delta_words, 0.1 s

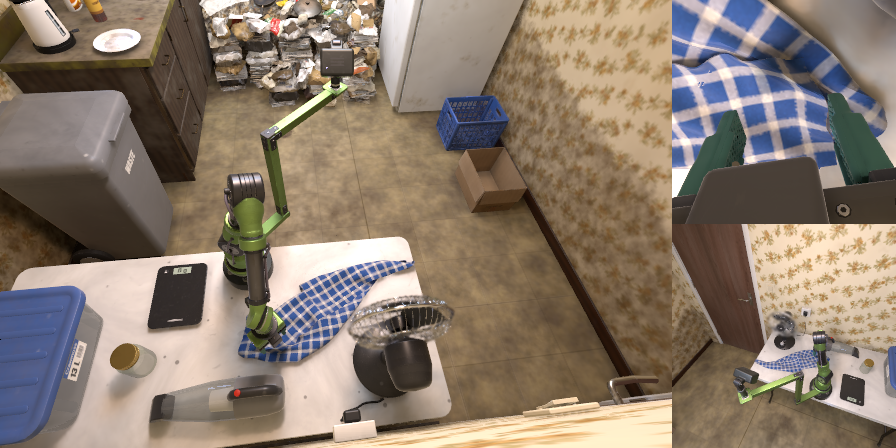R -163 1011 242, 0 100 0, -70 0 -72, 66. Camera 1819, 2 84 55, 100 -3 0

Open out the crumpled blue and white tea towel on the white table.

R left 1 up 4 away 5 cw 15 open 3
